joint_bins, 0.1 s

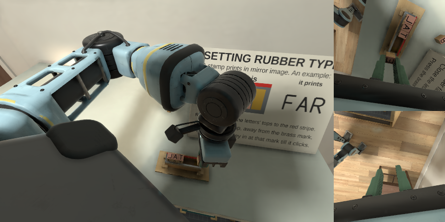R joints 114 78 -72 130 97 -100 -2, 379 -349 934, 0 0 -100, 82 -58 0, 29. L joints 119 34 -86 125 90 -93 -139, 390 105 892, 1 0 -100, 77 64 0, 19. Torso joints 356. Base. Head 42 46. Camera 191 54 1258, 52 46 -72, 67 -74 0

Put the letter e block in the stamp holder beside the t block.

128 128 128 128 128 128 128 66 125 132 126 130 124 129 117 0 128 128 128 128 128 128
